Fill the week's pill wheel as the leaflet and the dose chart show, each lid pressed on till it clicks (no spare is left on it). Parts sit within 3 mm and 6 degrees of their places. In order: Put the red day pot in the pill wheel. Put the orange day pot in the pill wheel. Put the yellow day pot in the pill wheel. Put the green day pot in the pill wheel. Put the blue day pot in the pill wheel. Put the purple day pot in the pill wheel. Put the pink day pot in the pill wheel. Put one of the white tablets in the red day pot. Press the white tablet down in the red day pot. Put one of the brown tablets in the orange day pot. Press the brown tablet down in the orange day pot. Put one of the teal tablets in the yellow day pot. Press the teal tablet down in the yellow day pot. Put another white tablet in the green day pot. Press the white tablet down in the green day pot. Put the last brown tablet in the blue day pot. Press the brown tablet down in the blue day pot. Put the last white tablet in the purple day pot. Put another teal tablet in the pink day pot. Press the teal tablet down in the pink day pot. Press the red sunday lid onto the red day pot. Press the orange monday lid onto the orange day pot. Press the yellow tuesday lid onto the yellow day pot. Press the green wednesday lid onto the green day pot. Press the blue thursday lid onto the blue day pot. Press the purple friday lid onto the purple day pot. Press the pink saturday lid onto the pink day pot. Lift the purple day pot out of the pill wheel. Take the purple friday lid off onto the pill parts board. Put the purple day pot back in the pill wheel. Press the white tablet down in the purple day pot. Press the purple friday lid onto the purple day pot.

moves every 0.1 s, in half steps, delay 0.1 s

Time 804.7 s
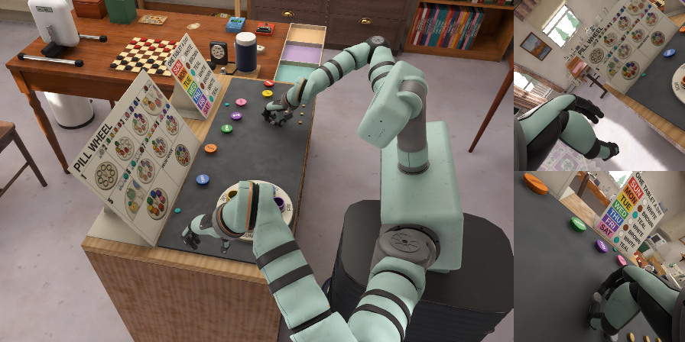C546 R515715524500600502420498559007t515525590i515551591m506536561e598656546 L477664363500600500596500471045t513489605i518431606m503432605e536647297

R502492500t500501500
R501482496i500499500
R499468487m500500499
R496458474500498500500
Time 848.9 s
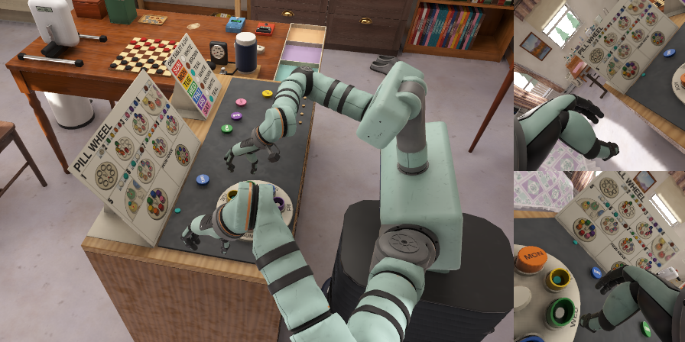C546 R491696451500600500402500520047t512510605i518569605m503569605e539665516 L477664363500600500596500471045t513489605i518431606m503432605e536647297

R523498609500512500500
R523498609502512499500
R521498608502512499500
R521498606500512498500e578506550
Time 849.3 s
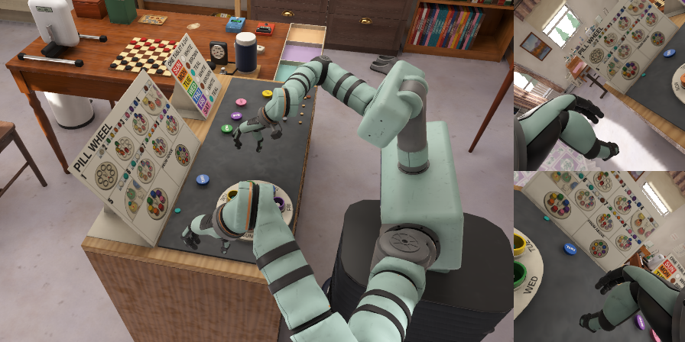C546 R496696478500600500405500530047t512510605i518569605m503569605e559665535 L477664363500600500596500471045t513489605i518431606m503432605e536647297

R521498606500512498500e578504542
R521496608500512500500e580496534
R521496606500512500500
R523498607502512500500
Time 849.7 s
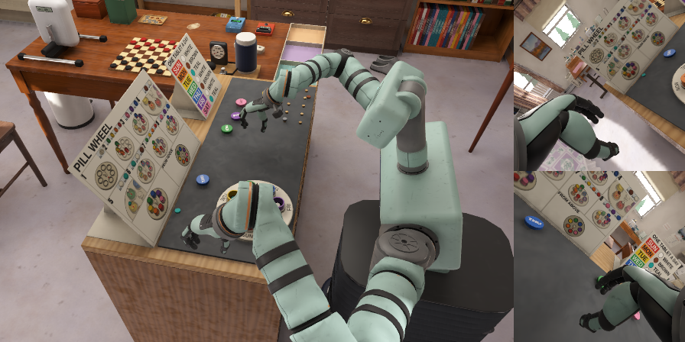C546 R499696499500600499407500538047t512510605i518569605m503569605e573665542 L477664363500600500596500471045t513489605i518431606m503432605e536647297

R523498607502514500500
R522498604500514500500
R521496606500512500500
R521498606500512498500
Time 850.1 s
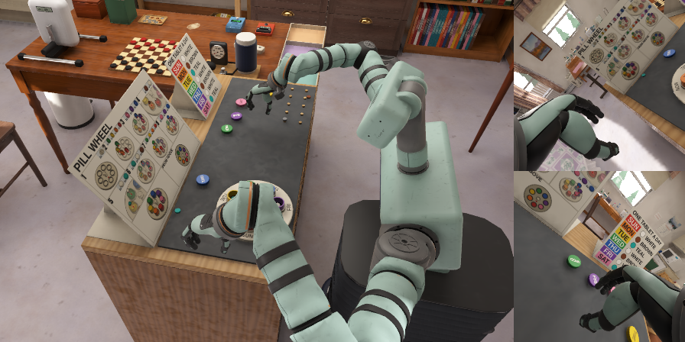C546 R503696522500600499411500546047t512510605i518569605m503569605e591660546 L477664363500600500596500471045t513489605i518431606m503432605e536647297

R521498606502512499500
R522504602502512500500
R521512598500512500500
R518520585500510500500
